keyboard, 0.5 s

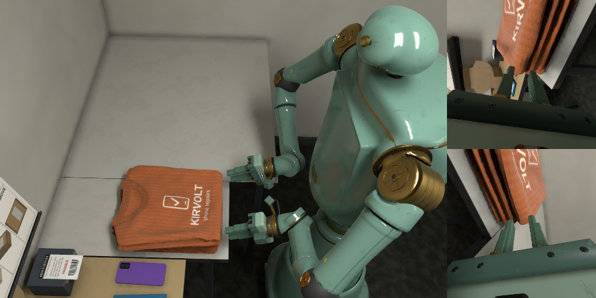R 52 1162 885, -93 37 2, -37 -93 1, 26. L 46 1162 661, -93 37 3, 37 93 -2, 26. Base. Camera 1255, 1 76 65, 100 -2 0

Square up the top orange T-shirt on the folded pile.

R> d14 r40 w1 l9 L> d15 r40 w1 l9
